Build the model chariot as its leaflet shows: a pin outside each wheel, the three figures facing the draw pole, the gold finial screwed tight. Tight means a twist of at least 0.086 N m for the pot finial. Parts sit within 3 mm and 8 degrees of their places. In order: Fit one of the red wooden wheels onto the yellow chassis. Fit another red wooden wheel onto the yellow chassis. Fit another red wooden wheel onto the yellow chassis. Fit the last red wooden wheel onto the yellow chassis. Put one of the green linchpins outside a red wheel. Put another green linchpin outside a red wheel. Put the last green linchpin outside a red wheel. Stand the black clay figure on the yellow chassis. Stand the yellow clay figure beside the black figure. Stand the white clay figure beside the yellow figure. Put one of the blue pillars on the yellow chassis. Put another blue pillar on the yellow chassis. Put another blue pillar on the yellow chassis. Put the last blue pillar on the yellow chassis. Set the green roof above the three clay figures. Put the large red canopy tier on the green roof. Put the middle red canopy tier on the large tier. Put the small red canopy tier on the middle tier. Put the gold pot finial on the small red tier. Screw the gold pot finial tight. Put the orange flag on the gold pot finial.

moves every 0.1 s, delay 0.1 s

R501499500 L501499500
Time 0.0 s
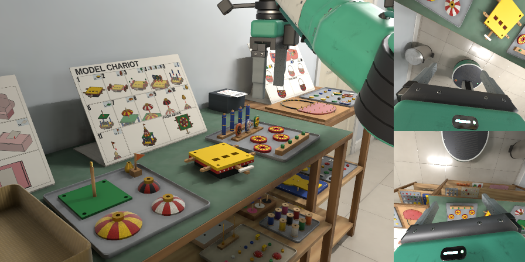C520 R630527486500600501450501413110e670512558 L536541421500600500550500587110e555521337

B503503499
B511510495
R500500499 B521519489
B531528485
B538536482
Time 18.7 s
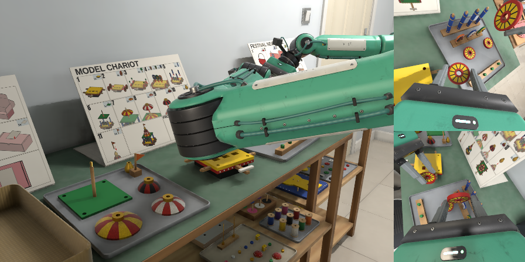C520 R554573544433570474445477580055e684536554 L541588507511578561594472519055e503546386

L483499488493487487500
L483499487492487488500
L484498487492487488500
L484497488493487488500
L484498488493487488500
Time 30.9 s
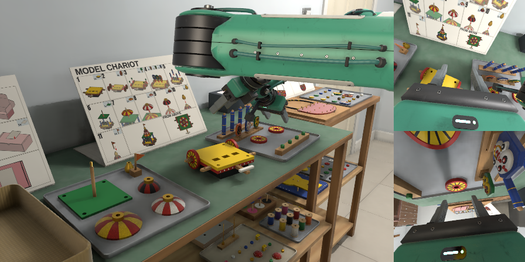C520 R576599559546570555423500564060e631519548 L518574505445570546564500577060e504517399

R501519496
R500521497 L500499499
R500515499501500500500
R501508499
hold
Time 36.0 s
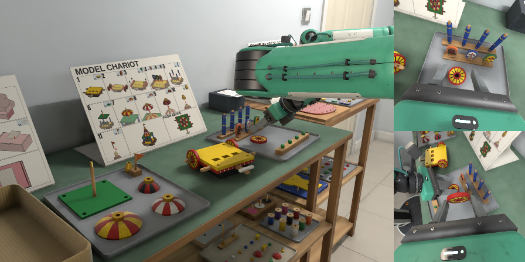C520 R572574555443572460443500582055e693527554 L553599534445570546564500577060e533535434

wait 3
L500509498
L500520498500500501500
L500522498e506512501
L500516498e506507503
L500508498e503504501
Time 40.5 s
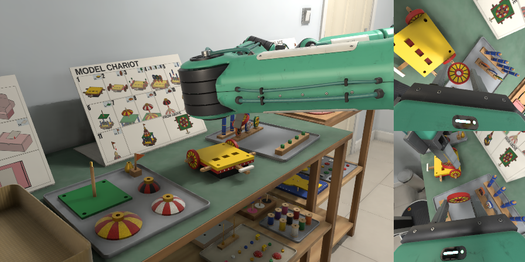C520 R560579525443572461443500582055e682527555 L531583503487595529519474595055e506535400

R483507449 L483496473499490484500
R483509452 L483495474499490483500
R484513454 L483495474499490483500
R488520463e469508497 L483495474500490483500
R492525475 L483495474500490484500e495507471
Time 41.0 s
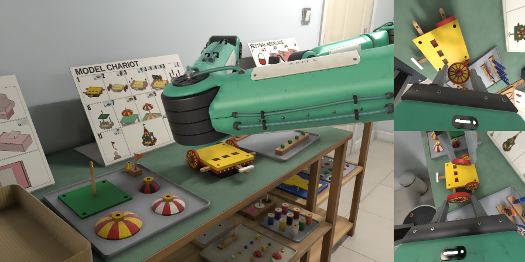C520 R550584500443572461443500582055e666530556 L522581490511596527493474596055e501540383

R496525487 L483495474500490484500e496506473
R499521494 L484494474499490484500e497505474
R501512498 L484495474499490483500
L483494475500490483500
R501500499 L483495475500490484500
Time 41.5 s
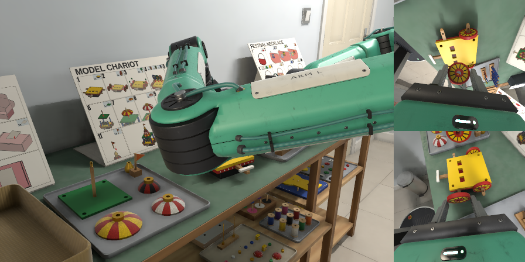C520 R547596493443572461443500582055e659535554 L513578476534589530468481593055e499543368

L483494474499490484500
L484496475499490483500
L484500476500491484500
L486513480500493487500
L491525486500495491500
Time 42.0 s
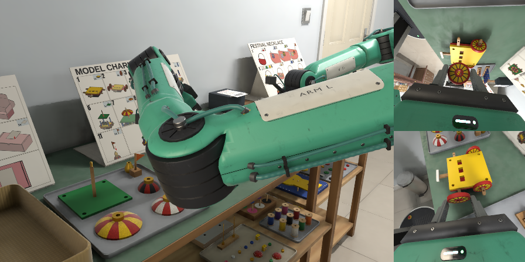C520 R547596493443572461443500582055e659535554 L503576464553577537448495585055e499548354

L496531493500497495500
L499530497
L501527499e503508503
L501522500
L501513500
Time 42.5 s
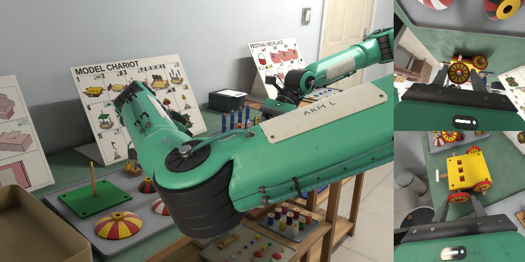C520 R547596493443572461443500582055e659535554 L500592460558572539444500583055e502555351

hold
hold
L501498499
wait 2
R501499500 L501499500
L502499500
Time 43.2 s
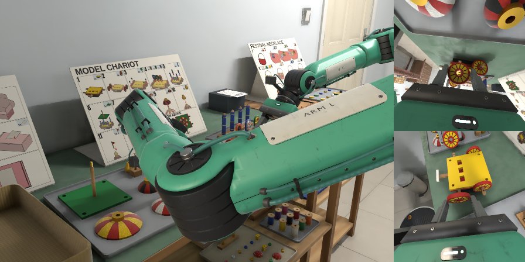C520 R547596493443572461443500582055e659535554 L500594460557572540443500582055e502556351

hold
R501499500
hold
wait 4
R500509499 L501509500499500501500
R500519499 L502519501
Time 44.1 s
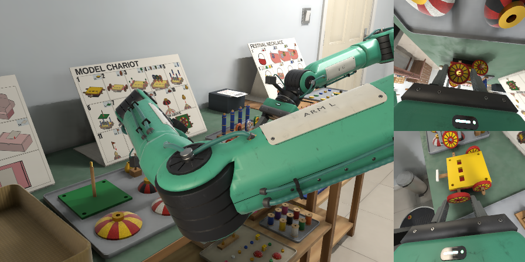C520 R547596494443572461443500582055e659535554 L501595460557572539443500582055e503556351

R500523499499500501500 L503523501
R500519499 L502519500
R498511497 L504511501
R495505495 L507505503
R493501494 L508501505
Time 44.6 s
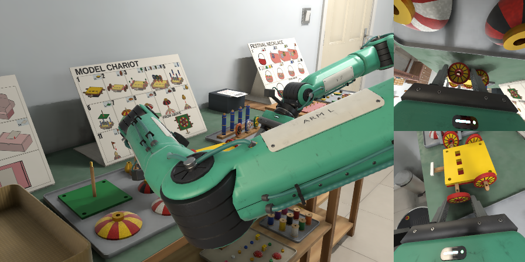C520 R546605493442571460443500582055e658540553 L502604461557572539443500582055e504559352

R494500494 L508500505
R497499497
hold
hold
hold
hold
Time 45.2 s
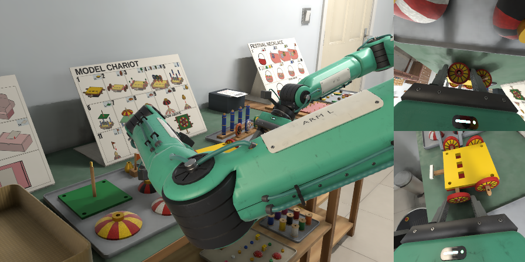C520 R544606491442571460443500582055e655541553 L504604463557573539443500582055e504560353

hold
R496499496 L506499503
R492499492 L511499506
R490500491 L512500508
R491500492 L510499506
R494499494 L507499504
hold
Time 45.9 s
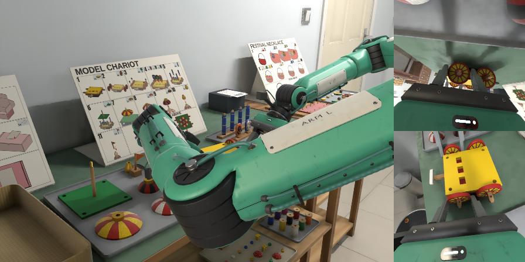C520 R539606488442571460443500582055e650542551 L509604466557573539443500582055e505561355

hold
hold
R501499500500500500514 L501499499500501500514
R501499500500500500504 L501499499500501500504
hold
hold
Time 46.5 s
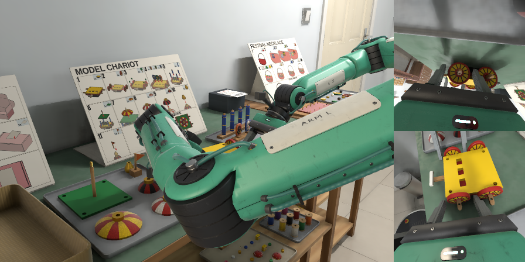C520 R539606488442571460443500582063e650542551 L509604466557572538444500583063e505561355

hold
R501500499
hold
R501499499
hold
R504493501 L498492498
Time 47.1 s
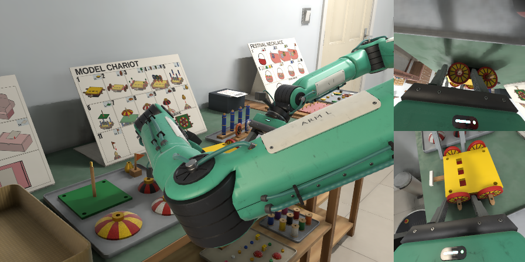C520 R539606488442571460443500582059e650542551 L509604466557572538444500583059e505561355

R509483505 L493481494
R513474509502500498500e510480507 L488468492500502502500e492483498
R515469509505500494500 L486459491500506504500e490477502
R517474510508500489491 L483461492501510506500e491477508
R520486512510499486500 L479475490501514508500
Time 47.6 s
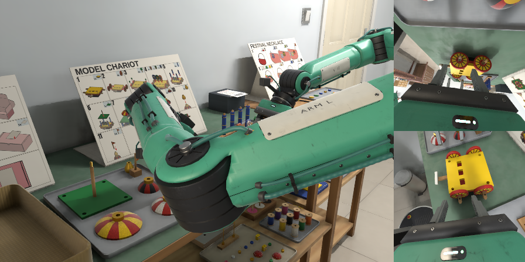C520 R545595492446576464444500583059e654535554 L503591463556575536449498586059e502555354

R522496514510499485483 L476488489501516509496
R523498515511500484500 L473492489501517510500
R523497514511500484489 L473492488501517511496
R523497514511500484500 L474491488501517511500
R523497514511500484494 L474491488501517510496
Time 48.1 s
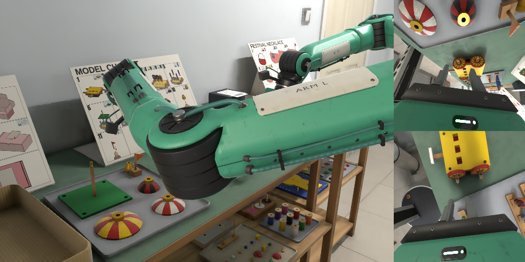C520 R557593500473594481443500582028e651522555 L488584457550584520480488597051e499545361

R523496515512500484500 L473492489501517510500
R522500515511499485500 L474492489500517510495
R521506514511499486500 L473491489500517511500
R517513510508500489500 L473491489501517511496
R509519505505500493500e488503497 L473492488501517511500
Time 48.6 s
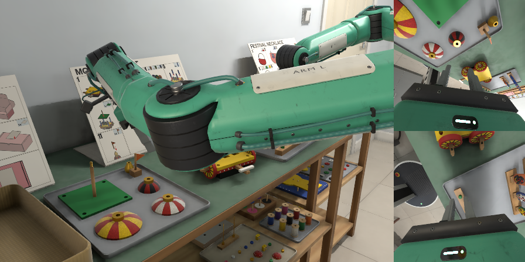C520 R567594507496600498443500582022e647517554 L475580452539591509511486598038e498539365

R504518501e492505499 L473491489501516510495
Re496504500 L473491489501516510500
L473491489501517511497
L473491489501517511500
L473490490501516510500
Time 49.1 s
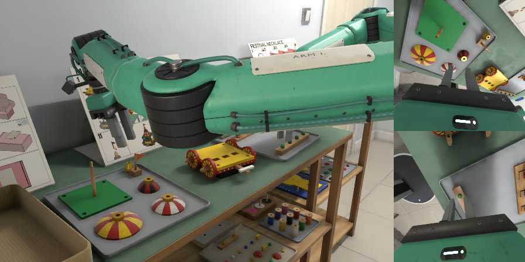C520 R569599508501600500443500582022e645518553 L460576447523597502543488590030e497532367

L472491490501516510500e499485504
L472491490501517511500e499487502
L472490490501517511500
L477491492501515509500
L481493493501511507500
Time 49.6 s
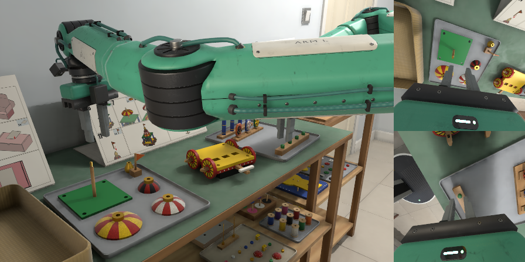C520 R569599508500600500443500582022e645518553 L444572443506600500569496572030e496526367

L488495495500507505500
hold
hold
hold
hold
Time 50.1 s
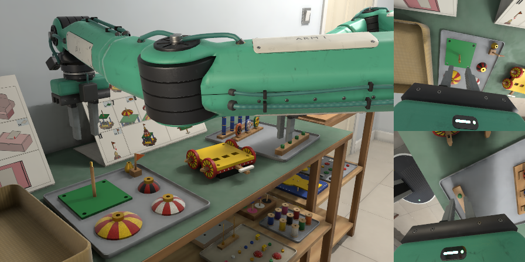C520 R569599508500600500443500582022e645518553 L440571441500600500575500566030e496525367

hold
L502500500
hold
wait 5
R501507501
R501514502
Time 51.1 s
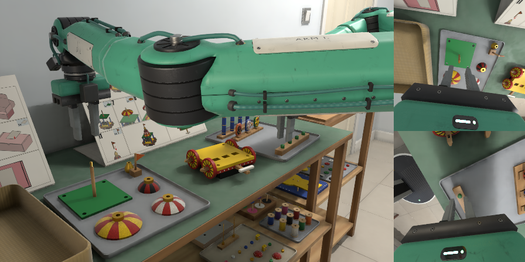C520 R569599508500600500443500582022e645518553 L440571441500600500575500566030e496525367

R501516501
R501512501
R501506500
hold
hold
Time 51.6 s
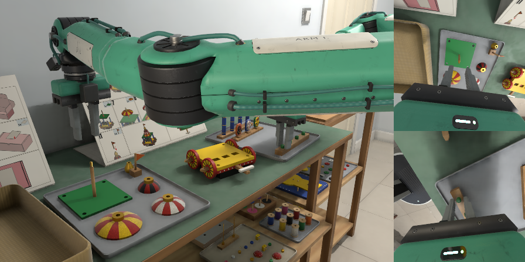C520 R569606508500600500443500582022e644521553 L440571441500600500575500566030e496525367

R501500499500500500478
hold
R501499500
hold
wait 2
R501488499
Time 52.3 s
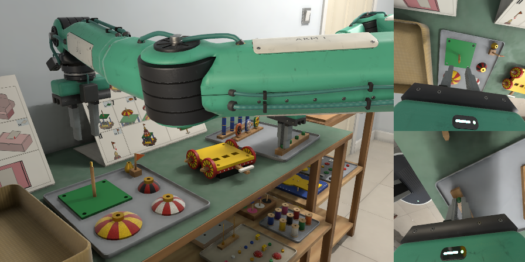C520 R569606508501600500443500582011e644522553 L440571441500600500575500566030e496525367

R499476498
R492467493e493483498 Le500500506
R484465487e483482495
R473471480e469488489
R466482475e461493485
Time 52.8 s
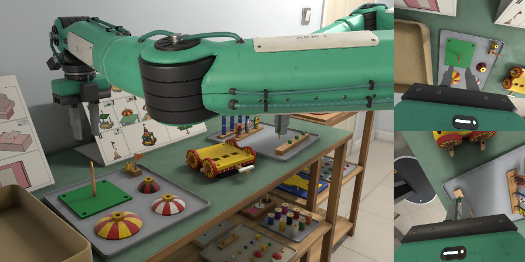C520 R564592505500600500443500582011e641515552 L440571441500600500575500566030e496525367

R462488472 L501499499
R463490472
R470501476
R477511481
R487518490
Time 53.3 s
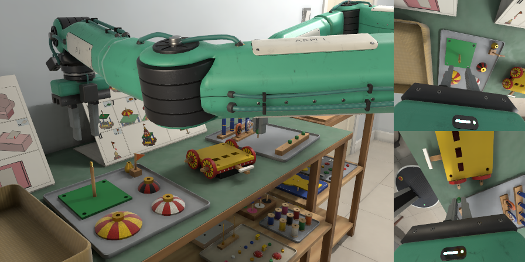C520 R545589492501600500443500582011e621513543 L440571441500600500575500566030e496525366

R495518496
R500511499
R501503500
hold
hold
hold
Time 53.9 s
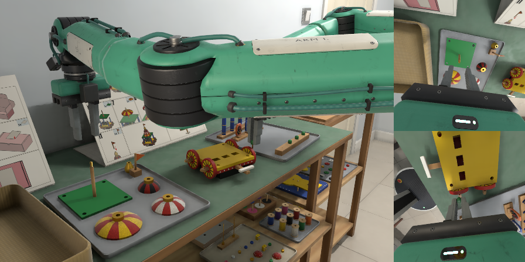C520 R542595490501600500443500582011e616518540 L440571441500600500575500566030e496525366

hold
R502499501
hold
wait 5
R501505500
R500511501
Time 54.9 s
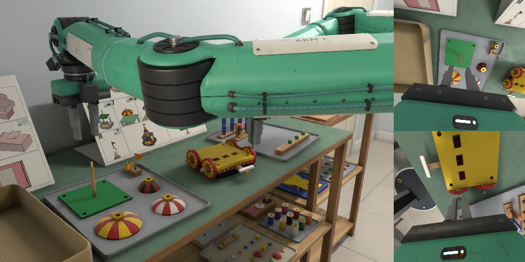C520 R542595490500600500443500582011e617518541 L440571441500600500575500566030e496525366

R500512501
R501509500
R502504499500501501500
hold
R502503500
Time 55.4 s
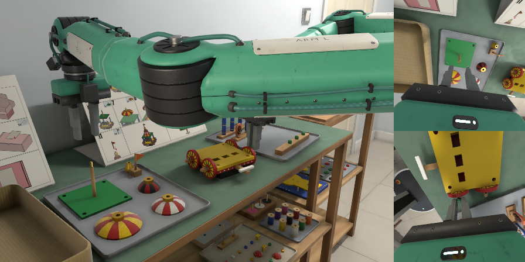C520 R542599490500600500443500582011e616520540 L440571441500600500575500566030e496525366

hold
hold
R501501500
R501504500
R501506500
R501505500
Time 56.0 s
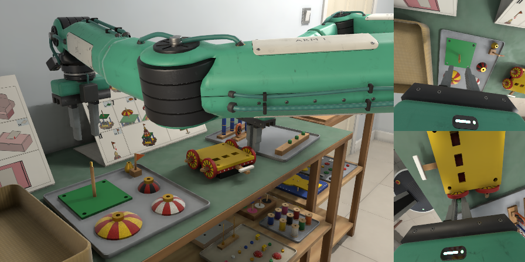C520 R542601490500600500443500582011e616522540 L440571441500600500575500566030e496525366

hold
R502501500
hold
hold
R502501500500500499515
R502501500500500499511
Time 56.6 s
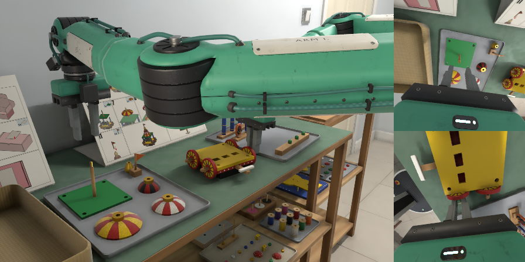C520 R542602491499600500443499582011e616522540 L440571441500600500575500566030e496525366

hold
R501499500
hold
hold
R503488501
R506476504
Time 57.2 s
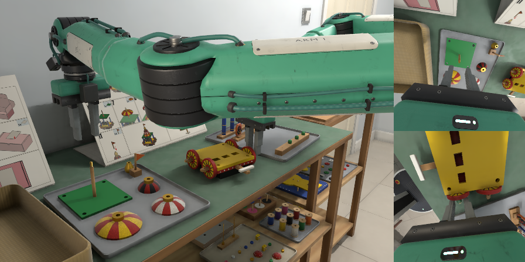C520 R542603491500600500443500582022e616522540 L440571441500600500575500566030e496525366

R515470512e517482511 Le500500506
R525471519e527483516
R533480526e537487520
R538489531
R540495532
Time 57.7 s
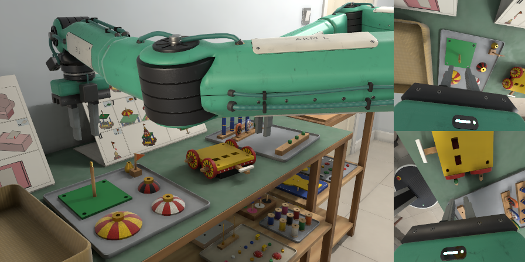C520 R551590498500600500443500582022e627514546 L440571441500600500575500566030e496525366

R540496532
R539499531500499500500
R536503529
R528512522e531504507
R519521515e516506503
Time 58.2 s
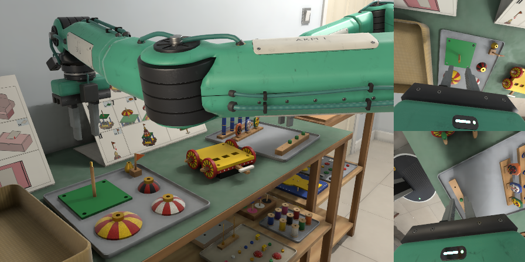C520 R572589514500600500443500582022e652514555 L440571441500600500575500566030e496525366

R510523508e505509501
R505520503
R502511500
hold
hold
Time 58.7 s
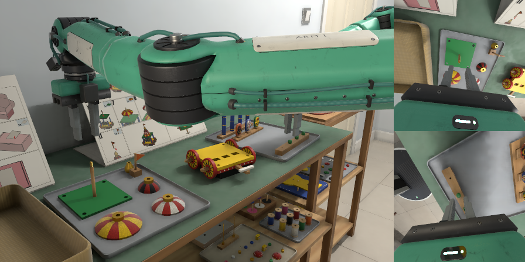C520 R577599518500600500443500582022e657517556 L440571441500600500575500566030e496525366

hold
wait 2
R500499499
hold
R500499499
hold
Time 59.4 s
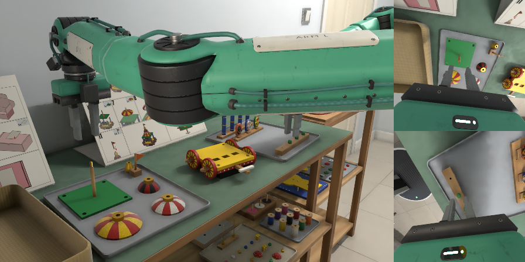C520 R577599518500600500443500582022e657517556 L440571441500600500575500566030e496524366

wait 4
R501507499
R501514499
R501515499
R501512499
R501506500
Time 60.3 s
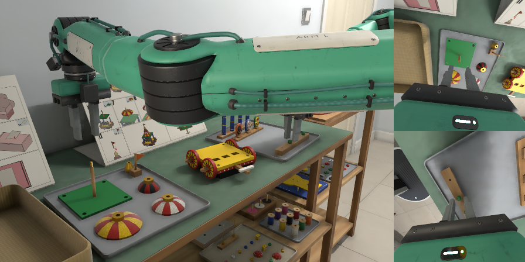C520 R577604518500600500443500582022e656520555 L440571441500600500575500566030e496524366

hold
R501499499
R501499499500500500478
hold
hold
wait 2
